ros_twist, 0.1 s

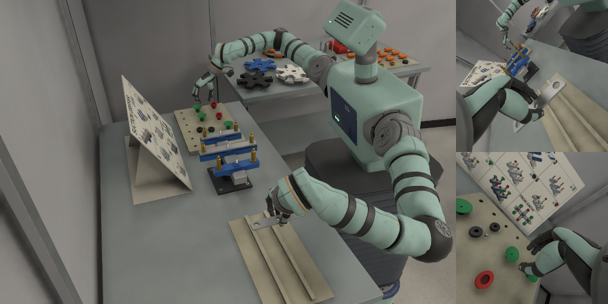R 537 -379 90, 0 0 -100, 99 12 0, 27, tips 13 20 104, 18 60 106, 3 59 105. L 449 353 132, 0 -2 -100, -13 99 -2, 19, tips 13 -23 104, 18 -55 105, 3 -55 105. Base. Camera 656 911 750, -13 -80 -58, -98 18 -3

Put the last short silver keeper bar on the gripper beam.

right_twist: {linear: {x: 0.000, y: 0.000, z: 0.000}, angular: {x: 0.00, y: 0.00, z: 0.00}}
right_gripper: {position: 0.027}
right_thumb: {thumb_x: 0.000, thumb_y: 0.000, thumb_z: 0.000}
right_index: {index_x: 0.000, index_y: 0.000, index_z: 0.000}
right_middle: {middle_x: 0.000, middle_y: 0.000, middle_z: 0.000}
left_twist: {linear: {x: 0.030, y: -0.190, z: 0.085}, angular: {x: 0.00, y: 0.00, z: 0.00}}
left_gripper: {position: 0.004}
left_thumb: {thumb_x: 0.000, thumb_y: 0.000, thumb_z: 0.000}
left_index: {index_x: 0.000, index_y: 0.000, index_z: 0.000}
left_middle: {middle_x: 0.000, middle_y: 0.000, middle_z: 0.000}
cmd_vel: {linear: {x: 0.000, y: 0.000}, angular: {z: 0.00}}
